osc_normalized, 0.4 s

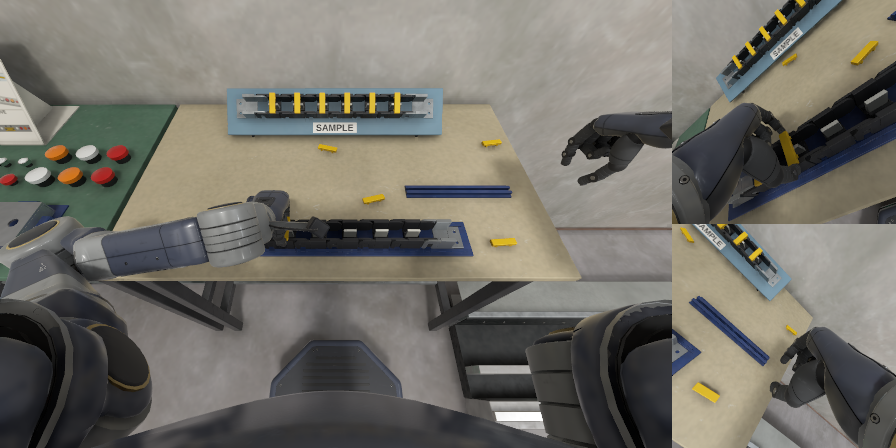R 433 -441 1030, 0 0 -100, 99 17 0, 19, tips 15 23 124, 15 70 125, 7 43 74, -10 40 66, -22 39 59. L 383 110 904, 7 0 -100, -100 0 -7, 33, tips 15 -14 124, 15 -79 125, 6 -45 63, -10 -42 56, -22 -41 51. Base. Head 0 58. Camera 101 -1 1371, 53 0 -85, 0 -100 0

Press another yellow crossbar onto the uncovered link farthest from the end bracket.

[0.000, 0.000, 0.000, 0.000, 0.000, 0.000, 0.61, 0.000, 0.000, 0.000, 0.000, 0.000, 0.000, 0.000, 0.000, 0.000, 0.000, 0.000, 0.000, 0.000, 0.000, 0.000, 0.010, -0.002, -0.015, -0.007, 0.109, 0.000, 0.63, 0.000, 0.000, 0.000, 0.000, 0.000, 0.000, 0.000, 0.000, 0.000, 0.000, 0.000, 0.000, 0.000, 0.000, 0.000, 0.000, 0.000, 0.000, 0.000, 0.000]
